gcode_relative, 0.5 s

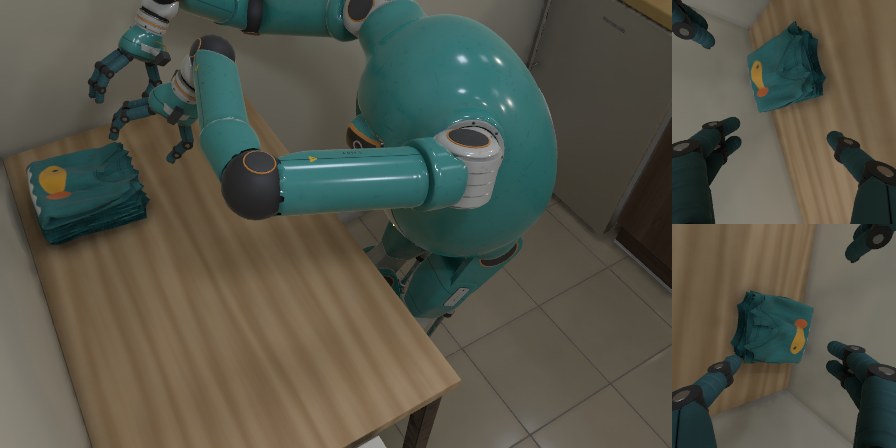R 593 -215 1034, 56 33 -76, 66 39 65, 94, tips 0 -56 145, 12 55 147, -12 55 146. L 555 -71 1033, 64 -12 -76, -75 13 -65, 95, tips 0 57 146, 12 -56 147, -12 -56 147. Base. Camera 426 829 1793, -16 -62 -76, -97 25 0

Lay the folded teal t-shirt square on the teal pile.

T1 G91 G1 X-0.7 Y3.1 Z6.8 A0.2 B0.4 C-0.6 S100.6
T2 G91 G1 X-1.6 Y5.5 Z6.8 A0.0 B0.0 C0.0 S100.6
